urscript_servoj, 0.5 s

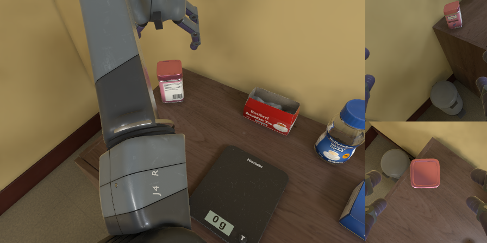R joints 64 4 -49 74 45 -88 102, 808 91 238, 36 29 -88, 63 -78 0, 121, tips 22 -70 176, 22 70 176, -22 70 176, -22 -71 176. L joints -39 39 57 119 -80 62 -163, 514 460 286, 81 -38 -44, -56 -71 -42, 151, tips 22 88 176, 22 -88 176, -22 -88 176, -22 88 176. Torso joints 680. Camera 414 -279 548, 49 42 -76, 59 -80 -7
servoj([1.1226, 0.0691, -0.8636, 1.2919, 0.7860, -1.5302, 1.7719]) # right
rq_move(50) # right
set_thumb([0.022, -0.070, 0.176]) # right
set_index([0.022, 0.070, 0.176]) # right
set_middle([-0.022, 0.070, 0.176]) # right
set_ring([-0.022, -0.071, 0.176]) # right
servoj([-0.6765, 0.6734, 0.9877, 2.0832, -1.3920, 1.0774, -2.8472]) # left
rq_move(0) # left
set_thumb([0.022, 0.088, 0.176]) # left
set_index([0.022, -0.088, 0.176]) # left
set_middle([-0.022, -0.088, 0.176]) # left
set_ring([-0.022, 0.088, 0.176]) # left
set_torso([0.680])

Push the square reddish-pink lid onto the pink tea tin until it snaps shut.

halt
